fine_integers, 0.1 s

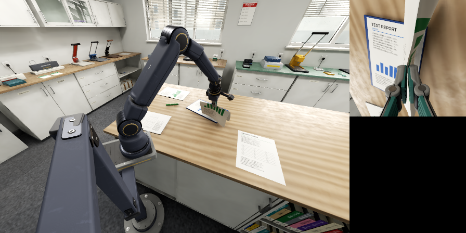R 636 127 165, 40 23 -88, -75 -47 -47, 2. Camera 143 -380 570, 30 73 -61, 92 -38 0
63597,12654,16543,-23653,13147,-3464,153

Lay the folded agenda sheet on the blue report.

66947,17117,16543,-23088,13371,-3826,0
